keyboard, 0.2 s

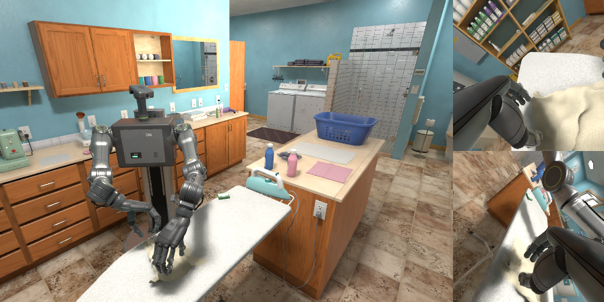R -333 660 787, 28 91 -29, 79 -5 61, 34, tips 18 30 148, 25 81 149, 4 81 149, -15 82 145, -33 84 130. L -200 664 641, 7 99 -8, 63 2 78, 70, tips 18 -12 148, 25 -99 149, 5 -100 149, -15 -100 145, -33 -103 130. Camera 1611, 0 36 93, 100 1 0

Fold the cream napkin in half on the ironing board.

R> f8 L> f7
